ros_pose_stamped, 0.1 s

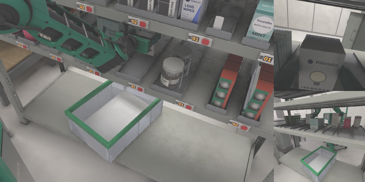R 506 -802 796, 69 -67 -29, -70 -72 0, 83. Camera -316 -474 1356, 66 -23 -71, -31 -95 2
pose: {position: {x: 0.5059, y: -0.8024, z: 0.7956}, orientation: {x: 0.745, y: -0.301, z: 0.552, w: 0.226}}
gripper: {position: 0.0833}

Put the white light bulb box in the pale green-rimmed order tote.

pose: {position: {x: 0.4987, y: -0.7946, z: 0.7959}, orientation: {x: 0.745, y: -0.301, z: 0.552, w: 0.226}}
gripper: {position: 0.0798}
